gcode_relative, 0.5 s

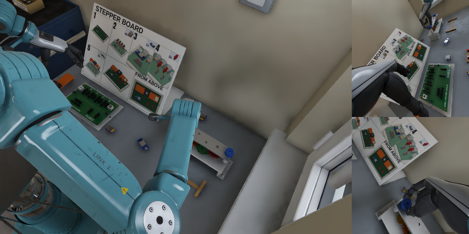R 334 -466 117, 0 0 -100, 100 4 0, 4, tips 3 33 125, 29 61 125, 7 44 70. L 367 -15 180, 0 0 -100, -59 80 0, 96, tips 15 12 123, 21 -106 124, 4 -106 125. Base. Camera -119 -539 786, 57 12 -81, 31 -95 7

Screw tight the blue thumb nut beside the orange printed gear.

T1 G91 G1 X0.0 Y0.0 Z0.0 A0.0 B0.0 C0.0 S0.0
T1 M100 (thumb) 8.4 -0.4 -1.6
T1 M100 (index) -7.6 2.6 0.4
